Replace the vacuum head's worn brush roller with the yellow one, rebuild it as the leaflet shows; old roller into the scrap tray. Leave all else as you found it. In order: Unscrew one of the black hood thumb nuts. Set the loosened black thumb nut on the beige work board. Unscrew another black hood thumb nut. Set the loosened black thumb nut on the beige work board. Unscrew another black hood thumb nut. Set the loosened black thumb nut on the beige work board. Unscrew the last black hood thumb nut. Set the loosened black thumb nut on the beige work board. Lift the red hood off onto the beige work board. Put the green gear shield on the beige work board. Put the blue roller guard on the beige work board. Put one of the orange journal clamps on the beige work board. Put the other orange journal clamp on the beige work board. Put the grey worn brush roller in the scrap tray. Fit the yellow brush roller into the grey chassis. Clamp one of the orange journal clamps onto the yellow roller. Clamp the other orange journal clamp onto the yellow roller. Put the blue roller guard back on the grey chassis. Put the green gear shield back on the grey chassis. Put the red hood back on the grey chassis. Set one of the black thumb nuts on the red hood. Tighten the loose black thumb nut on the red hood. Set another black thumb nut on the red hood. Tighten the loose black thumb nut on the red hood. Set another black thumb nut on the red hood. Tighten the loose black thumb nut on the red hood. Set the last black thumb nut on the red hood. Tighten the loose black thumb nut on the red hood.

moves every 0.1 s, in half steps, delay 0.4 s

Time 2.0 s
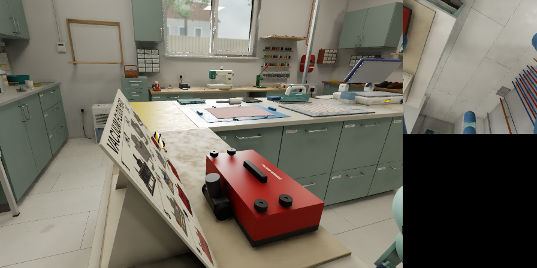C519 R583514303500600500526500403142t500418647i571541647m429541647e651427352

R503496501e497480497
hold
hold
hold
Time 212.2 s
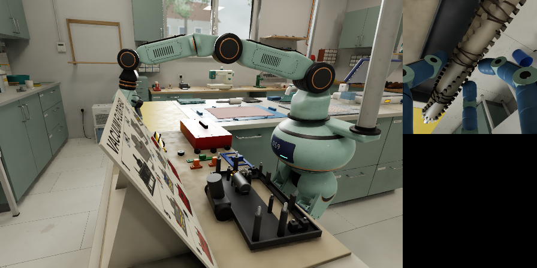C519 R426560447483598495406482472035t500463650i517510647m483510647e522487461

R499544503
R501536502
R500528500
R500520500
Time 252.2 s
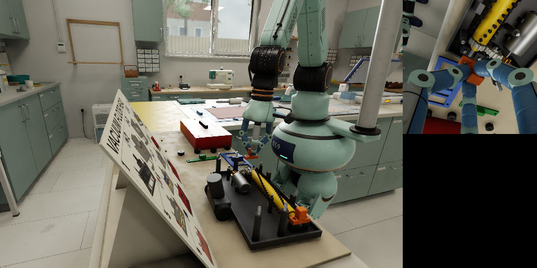C519 R539560398495600498403495478008t500492645i513506646m488506646e577429440

R500500500
R500512500501500502500
R500524500502498504500t500505498i485496493m515496493
R499524498
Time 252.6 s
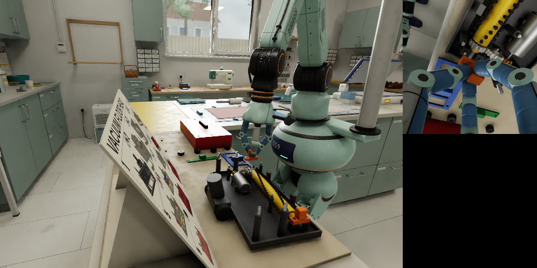C519 R539560397495600498403495478008t500492645i513506646m488506646e577429440

R499518498
R500514500i486497493m514496493
R501514502
R502514499
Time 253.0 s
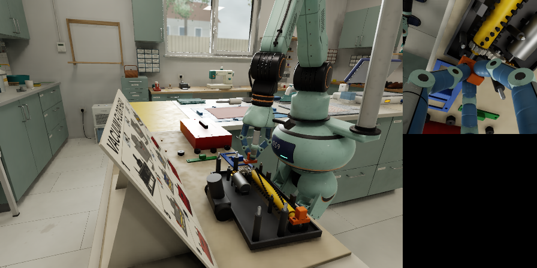C519 R539564397494600498403494477008t500492645i513507646m488506646e575431437

R502512499
Rt500504498
Rm515497493
hold
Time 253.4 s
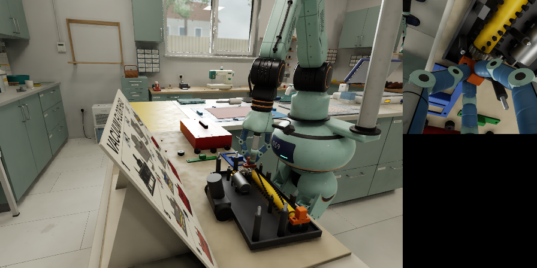C519 R539568397494600498403494477008t500492645i513507646m488506646e574433436

hold
Rt500502499i493498497m508498497
Rt500499500i499500500m500499500
Rt500498500i502501500m498501500
Rt500496500i503502500m497502500
Rt500487501i509506500m492506500
Rt500485501i511507500m489508500
Ri506504500m493505500
Rt500494500m497502500
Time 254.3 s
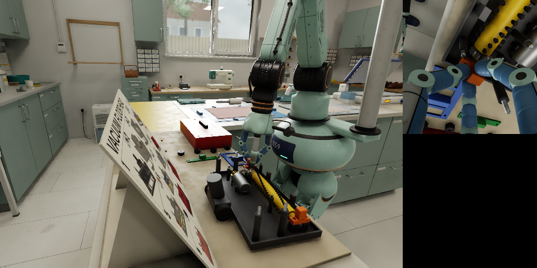C519 R539568397494600498403493477012t500491645i515508646m486507647e573433435

Ri499500500
hold
hold
R500498500
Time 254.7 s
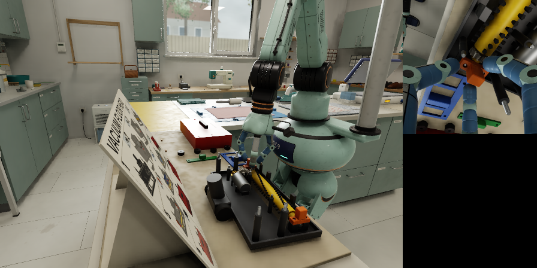C519 R539568397494600498403494477036t500475646i523513646m477513647e573433435

R500486500
R500466500
R499458522501500497500
R495468563501496497500
R489494594502494495500
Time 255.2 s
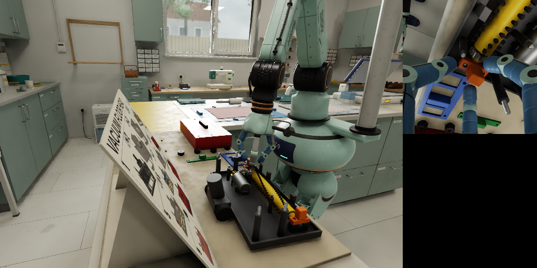C519 R539566397494600498403493477036t500474646i523513646m477513647e574432436

R485528605502492495500
R485544592502492495500
R487534565504494494500
R491518539503496497500
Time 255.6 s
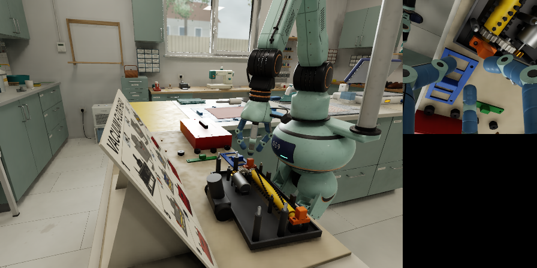C519 R538562412496600499404496474036t500474646i523513646m477513647e577428445

R495508519502498499500
R498504510
hold
R500500500
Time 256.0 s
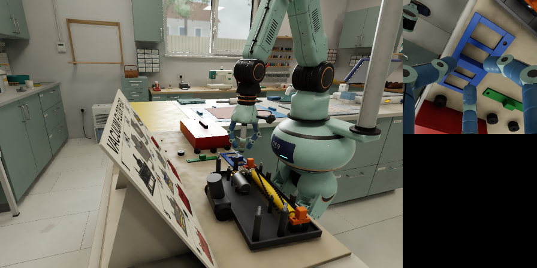C519 R535568424500600499405500470036t500474646i523513646m477513647e571429448

hold
hold
R501516502
R502532504
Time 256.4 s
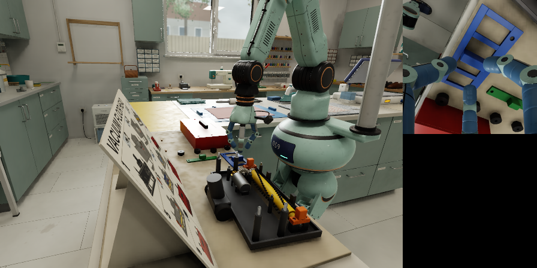C519 R535568425500600500405500469036t500474646i523513646m477513647e570430448

R501538502
R500536500
R500528500
R498518501
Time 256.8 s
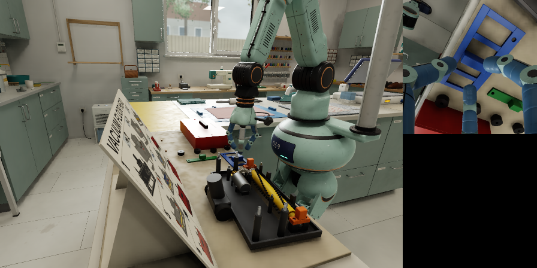C519 R535572425500600500405500469036t500474646i523513646m477513647e568431447

hold
R500502500
hold
hold
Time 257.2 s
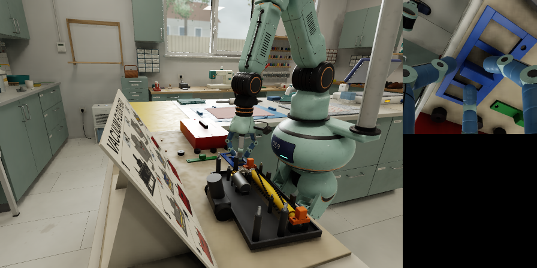C519 R535578425500600500405500470036t500474646i523513646m477513647e563435444

Rt500504500i496498500m504497500
hold
Rt500504500i496498500m504498500
Rt500504500i496497500m505498500
Rt500504500i496497500m505498500
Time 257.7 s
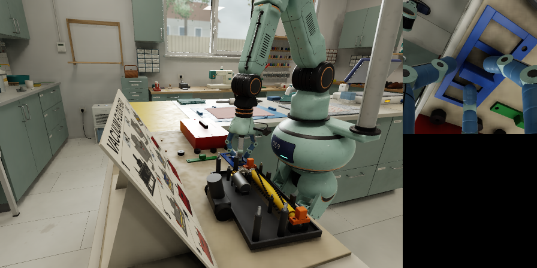C519 R535578425500600500405500470032t500476646i521512646m479512647e563435444

Rt500504500i496497500m505497500
Rt500504500i496498500m505497500
Rt500504500i496498500m505497500
Rt500499500i498499500m503498500
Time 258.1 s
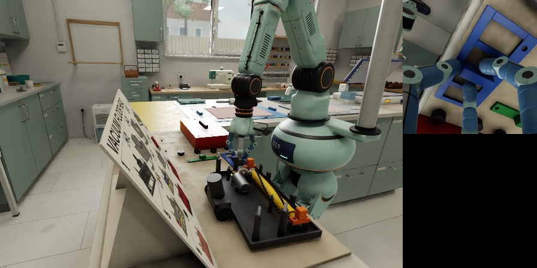C519 R535578425500600500405500470021t500481646i516509646m484509647e563435444

Rt500503498i495497497m505497496
Rt500507496i490494494m510494493
Rt500511495i486493492m514493491
Rm513494493
Rt500509496
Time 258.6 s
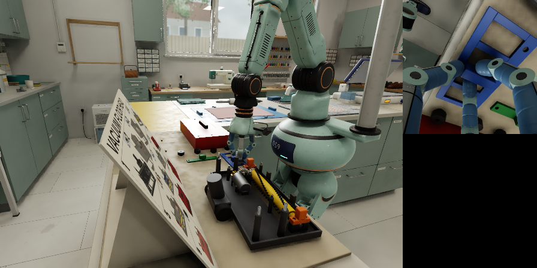C519 R535578425500600500405500470016t500483646i514508647m487507647e563435444

hold
hold
R500496500
R500492500
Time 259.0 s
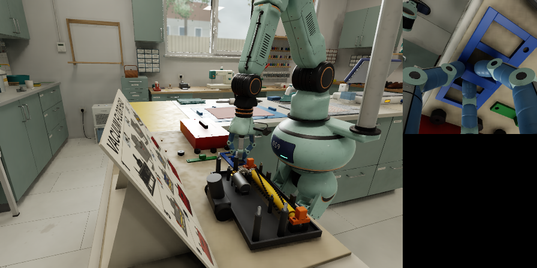C519 R535578425500600500405500470013t500485645i513507646m488506646e563435444

R498480501
R498460501
R500460500
R502480499
R500496500
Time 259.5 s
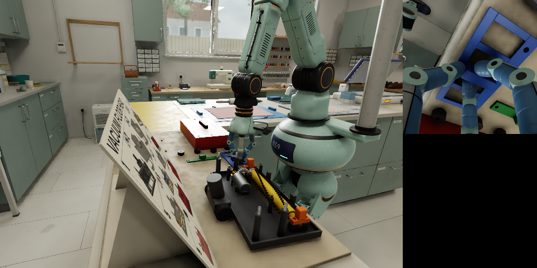C519 R535576425500600500405500469013t500485645i513507646m488506646e565434445

hold
hold
R500480500
R500454496
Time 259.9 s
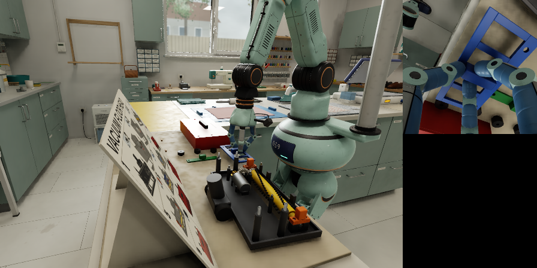C519 R535571425500600500405500469013t500485645i513507646m488506646e569431447

R505420481500502500500
R509392461499504498500
R516392432499504498500
R522408405499504498500
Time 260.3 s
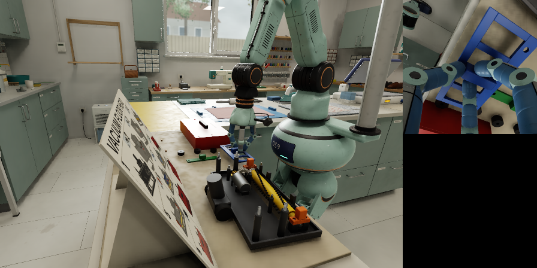C519 R535566425500600500405500470013t500485645i513507646m488506646e572428449

R526444384500504500500
R527474368498504501500m513495494
R528510365497504499500
R528536370497506499500
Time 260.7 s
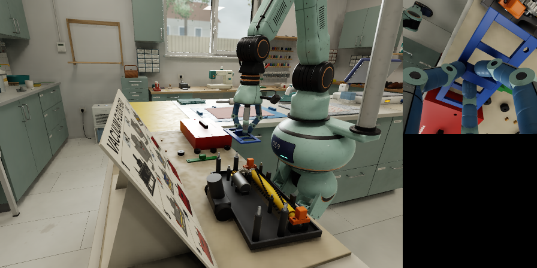C519 R538547415500600500404500472013t500485645i513507646m488506646e586422454

R525562378497506499500
R521576399
R513566440
R505546476
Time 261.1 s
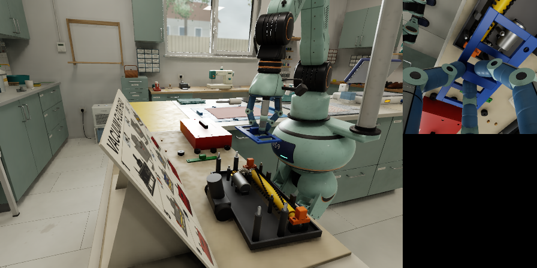C519 R544545384499600500403499476013t500486645i513507646m488507646e583427440

R500524496
R500512500
hold
R500502500498502501500
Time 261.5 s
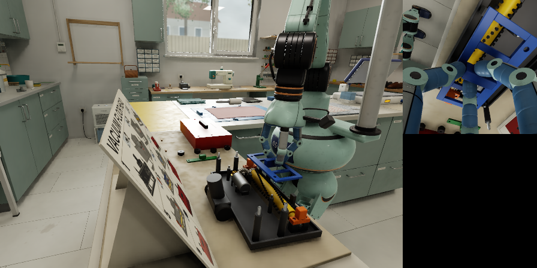C519 R547557369500600499403500477013t500486645i513507646m488507646e578436426

Rt500507497i486494493m514495493
hold
R497502499
R497510497502500499500
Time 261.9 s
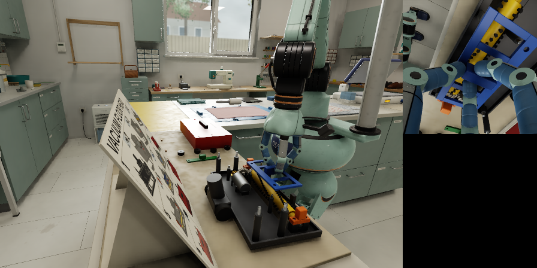C519 R547559369500600498403499477013t500486645i513507646m488507646e578436426

R496518495504502498500
R498520496
R499516498
R500514500
